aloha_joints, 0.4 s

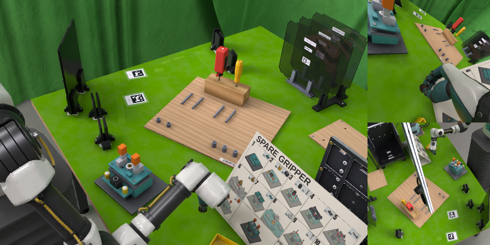R joints 13 27 99 52 -82 -40, 471 -292 89, 0 0 -100, 68 73 0, 3, tips 15 37 124, 24 58 126, 6 53 124, -10 43 56, -22 42 51. Torso joints 383. Base. Camera -83 -826 1088, 49 57 -66, 78 -63 3
[0.223, 0.464, 1.734, 0.912, -1.432, -0.700, 0.03, 0.015, 0.037, 0.124, 0.024, 0.058, 0.126, 0.006, 0.053, 0.124, -0.010, 0.043, 0.056, -0.022, 0.042, 0.051, 0.383, 0.000, 0.000, 0.000]

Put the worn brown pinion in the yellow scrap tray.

[0.151, 0.644, 1.696, 1.042, -1.281, -0.647, 0.00, 0.016, 0.052, 0.118, 0.021, 0.047, 0.122, 0.006, 0.049, 0.123, -0.011, 0.043, 0.055, -0.021, 0.041, 0.051, 0.383, 0.000, 0.000, 0.000]
